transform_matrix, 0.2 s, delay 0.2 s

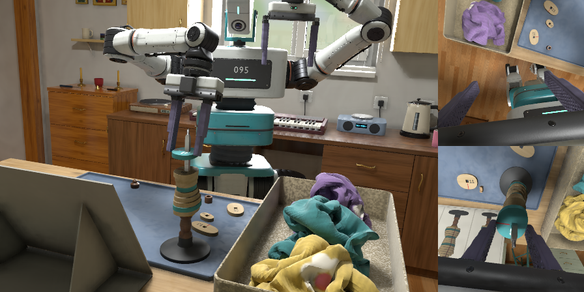R 600 -180 266, 28 -14 -95, 44 90 0, 57. L 280 120 455, 0 0 -100, 0 -100 0, 128. Base. Camera 1514 -179 514, -96 8 -25, 7 100 4
right matrix: -0.854 0.440 0.278 0.600 0.418 0.898 -0.138 -0.180 -0.310 -0.001 -0.951 0.266; gripper: 0.057
left matrix: 1.000 0.000 -0.001 0.280 0.000 -1.000 -0.001 0.120 -0.001 0.001 -1.000 0.455; gripper: 0.128
base: 0.000 0.000 0.000

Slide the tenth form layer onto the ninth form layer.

right matrix: -0.854 0.439 0.279 0.599 0.417 0.898 -0.138 -0.181 -0.311 -0.001 -0.951 0.237; gripper: 0.049
